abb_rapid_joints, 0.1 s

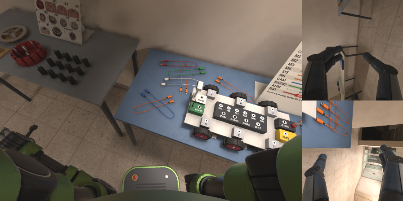R joints 88 -12 128 0 -88 0, 94 -686 992, 3 -93 -37, 1 -37 93, 126, tips 0 -75 146, 12 74 147, -12 74 147. L joints 60 -12 127 -1 -88 3, 307 628 988, 42 82 -38, -17 -34 -92, 49, tips 0 34 145, 12 -32 147, -12 -32 147. Torso joints 658. Base. Head -1 60. Camera 97 -2 1647, 50 -1 -87, -3 -100 0
T_ROB_R: MoveAbsJ [88.3,-11.9,127.9,-0.1,-87.8,-0.1], vmax, fine, tool0;
T_ROB_R: g_MoveTo 126.1;
T_ROB_R: Set_thumb [0.0,-75.0,145.5];
T_ROB_R: Set_index [11.5,73.7,146.7];
T_ROB_R: Set_middle [-11.5,73.7,146.7];
T_ROB_L: MoveAbsJ [59.6,-11.7,127.1,-1.4,-87.8,3.3], vmax, fine, tool0;
T_ROB_L: g_MoveTo 49.4;
T_ROB_L: Set_thumb [0.0,34.1,145.4];
T_ROB_L: Set_index [11.5,-32.4,146.8];
T_ROB_L: Set_middle [-11.5,-32.4,146.8];
Set_torso [658.2];
Set_base [0.0,0.0,0.0];
Set_head [-1.5,60.0];

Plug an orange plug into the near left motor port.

T_ROB_R: Set_thumb [0.0,-74.8,145.6];
T_ROB_R: Set_index [11.5,73.6,146.8];
T_ROB_R: Set_middle [-11.5,73.6,146.8];
T_ROB_L: MoveAbsJ [47.5,-10.1,123.6,-5.3,-88.2,12.5], vmax, fine, tool0;
T_ROB_L: Set_thumb [0.0,33.8,145.4];
T_ROB_L: Set_index [11.5,-32.8,146.8];
T_ROB_L: Set_middle [-11.5,-32.8,146.8];
Set_base [-0.1,-0.2,0.0];
